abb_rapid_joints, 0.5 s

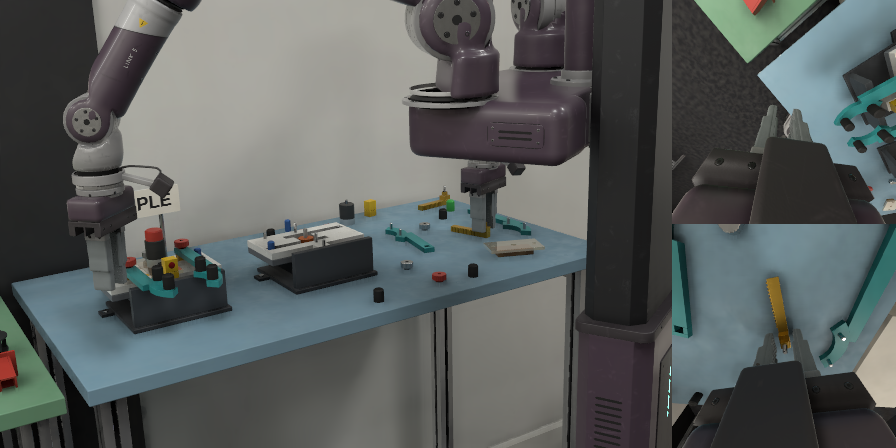R joints 39 48 49 98 0 -15 -30, 245 -336 28, 0 0 -100, -16 -99 0, 26. L joints 37 56 18 71 -1 34 -20, 444 479 141, 1 1 -100, 28 -96 -1, 21. Torso joints 907. Base. Camera -457 1250 527, 54 -80 -27, -84 -55 -5
T_ROB_R: MoveAbsJ [38.7,47.9,49.4,97.8,-0.1,-15.5,-29.6], vmax, fine, tool0;
T_ROB_R: g_MoveTo 26.2;
T_ROB_L: MoveAbsJ [37.0,56.1,18.4,70.6,-0.6,34.2,-20.5], vmax, fine, tool0;
T_ROB_L: g_MoveTo 20.9;
Set_torso [906.8];
Set_base [0.0,0.0,0.0];

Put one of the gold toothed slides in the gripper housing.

T_ROB_R: MoveAbsJ [35.8,44.1,49.4,101.1,0.3,-15.0,-24.2], vmax, fine, tool0;
T_ROB_R: g_MoveTo 0.0;
T_ROB_L: MoveAbsJ [37.1,56.2,18.3,70.5,-0.5,34.2,-20.5], vmax, fine, tool0;
